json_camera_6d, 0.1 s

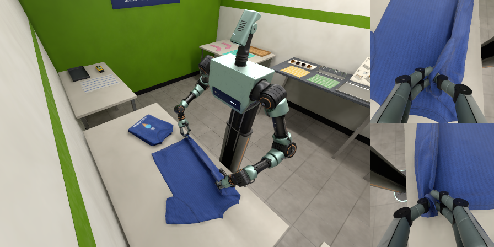R 14 104 1435, 27 93 25, -86 35 -38, 0, tips 0 -4 145, 12 5 148, -12 4 146. L 214 373 1062, -31 42 85, 75 -44 49, 0, tips 0 7 146, 12 -6 148, -12 -6 147. Base. Camera 1895, 0 -75 -67
{"right": {"position": [0.014, 0.104, 1.435], "rotation": [0.441, 0.109, -0.891, -0.856, 0.347, -0.382], "gripper": 0.000, "thumb": [0.000, -0.004, 0.145], "index": [0.012, 0.005, 0.148], "middle": [-0.012, 0.004, 0.146]}, "left": {"position": [0.214, 0.373, 1.062], "rotation": [-0.577, -0.797, 0.177, 0.755, -0.438, 0.488], "gripper": 0.000, "thumb": [0.000, 0.007, 0.146], "index": [0.012, -0.006, 0.148], "middle": [-0.012, -0.006, 0.147]}, "base": [0.000, 0.000, 0.000]}

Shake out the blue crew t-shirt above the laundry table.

{"right": {"position": [0.009, 0.108, 1.434], "rotation": [0.469, 0.106, -0.877, -0.838, 0.367, -0.404], "gripper": 0.001, "thumb": [0.000, 0.026, 0.125], "index": [0.012, -0.021, 0.132], "middle": [-0.012, -0.020, 0.133]}, "left": {"position": [0.203, 0.386, 1.065], "rotation": [-0.556, -0.807, 0.199, 0.777, -0.421, 0.468], "gripper": 0.000, "thumb": [0.000, -0.026, 0.125], "index": [0.012, 0.020, 0.133], "middle": [-0.012, 0.019, 0.133]}, "base": [0.000, 0.000, 0.000]}
